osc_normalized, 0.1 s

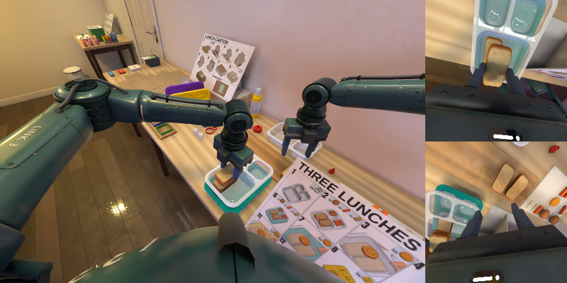R 489 -235 178, -7 -6 -100, -6 -100 7, 64. L 414 -17 155, 0 0 -100, -70 -71 0, 46. Base. Head 6 45. Camera 111 8 577, 71 7 -70, 10 -100 0

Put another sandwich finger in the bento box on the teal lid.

[-0.078, -0.154, -0.013, -0.006, 0.026, 0.153, -0.17, -0.027, -0.046, -0.031, 0.000, 0.000, 0.000, 0.26, 0.000, 0.000, 0.000, 0.000, 0.000]
